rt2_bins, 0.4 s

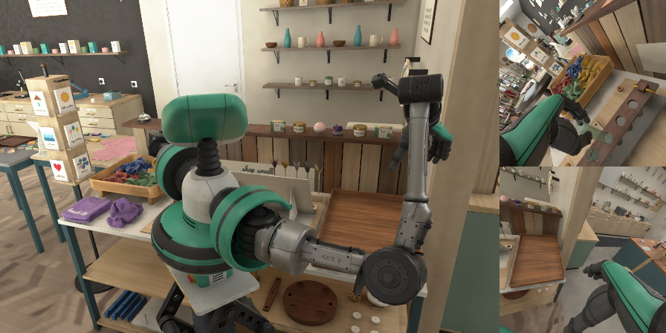R 361 -344 604, -1 26 -97, 100 0 -1, 96, tips 15 -12 123, 21 106 124, 4 106 125, -13 107 122, -28 104 102. L 280 788 242, -8 2 -100, 33 -94 -5, 15, tips 16 -31 123, 24 -59 125, 7 -63 125, -10 -43 56, -22 -42 51. Base. Camera -322 -779 924, 47 79 -40, 85 -53 -5

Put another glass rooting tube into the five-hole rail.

0 128 128 128 128 128 128 0 128 128 128 128 128 128 128 128 128 128 128 128 128 128 128 129 127 140 132 132 128 254 128 128 128 128 128 128 128 128 128 128 128 128 128 128 128 128 128 128
